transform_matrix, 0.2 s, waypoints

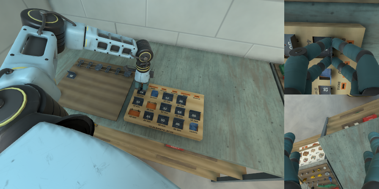R 332 -371 323, 0 0 -100, 0 100 0, 112, tips 19 -66 131, 19 66 131, -19 66 131, -19 -66 131. L 449 285 51, -3 -1 -100, 94 35 -3, 0, tips 18 6 131, 19 -6 131, -19 -6 131, -19 6 130. Base. Head 36 56. Camera 110 41 605, 45 33 -83, 59 -81 0
right matrix: -1.000 0.000 -0.002 0.332 0.000 1.000 -0.001 -0.371 0.002 -0.001 -1.000 0.323; gripper: 0.112; thumb: 0.019 -0.066 0.131; index: 0.019 0.066 0.131; middle: -0.019 0.066 0.131; ring: -0.019 -0.066 0.131
left matrix: -0.353 0.935 -0.026 0.449 0.935 0.353 -0.007 0.285 0.003 -0.027 -1.000 0.051; gripper: 0.000; thumb: 0.018 0.006 0.131; index: 0.019 -0.006 0.131; middle: -0.019 -0.006 0.131; ring: -0.019 0.006 0.130
base: 0.000 0.000 0.000
head: 0.628 0.976

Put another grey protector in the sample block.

right matrix: -1.000 0.000 -0.001 0.332 0.000 1.000 -0.001 -0.371 0.001 -0.001 -1.000 0.323
left matrix: -0.357 0.934 -0.033 0.449 0.934 0.356 -0.015 0.284 -0.002 -0.037 -0.999 0.051; gripper: 0.006; thumb: 0.018 0.012 0.131; index: 0.019 -0.012 0.132; middle: -0.019 -0.012 0.131; ring: -0.019 0.012 0.131
